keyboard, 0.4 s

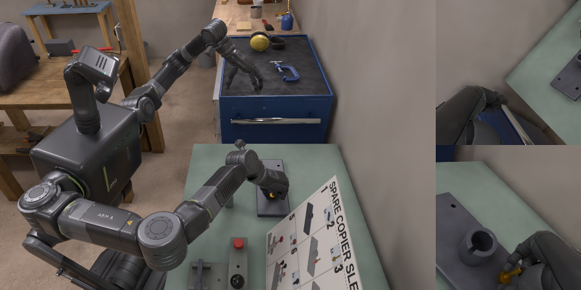R 136 761 655, 1 100 6, 98 -2 19, 7, tips 13 32 125, 17 62 125, 7 45 70, -10 42 61, -22 41 55. L 61 558 996, 0 100 0, -95 0 31, 96, tips 15 12 123, 21 -106 124, 4 -106 125, -13 -107 122, -28 -104 102. Base. Camera 1617, -4 64 77, 100 6 0

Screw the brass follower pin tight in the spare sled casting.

R> z6 thumb -2 -18 4 index -3 17 4
